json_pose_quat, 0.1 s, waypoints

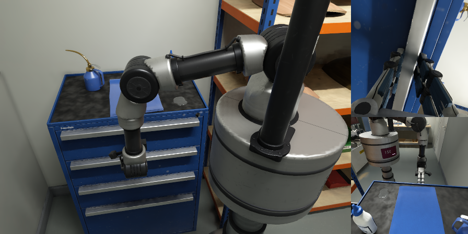R 534 32 148, 70 -70 -17, 12 -12 99, 27. Camera -89 638 824, 46 -68 -58, -83 -56 1
{"arm": {"position": [0.534, 0.032, 0.148], "rotation": [0.596, 0.706, 0.292, 0.246], "gripper": 0.027}}

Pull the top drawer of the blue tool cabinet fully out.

{"arm": {"position": [0.533, 0.033, 0.148], "rotation": [0.588, 0.714, 0.292, 0.242], "gripper": 0.000}}
